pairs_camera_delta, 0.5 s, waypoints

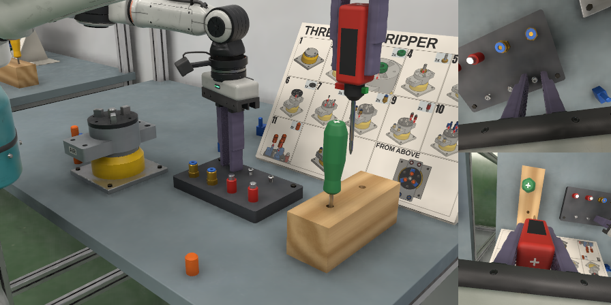R 179 -126 730, 3 93 36, -70 -24 67, 42. L 5 17 987, 3 93 37, -52 -30 80, 24. Base. Camera 414, -3 -93 -37

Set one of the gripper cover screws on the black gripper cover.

R: position x=+0 y=-1 z=+0 rotation rx=-0.2 ry=+0.0 rz=+0.2 grip=-10 | L: position x=+0 y=+0 z=+0 rotation rx=-0.1 ry=+0.0 rz=-0.2 grip=-24 | base forward=+0 left=+0 turn_left=+0.0
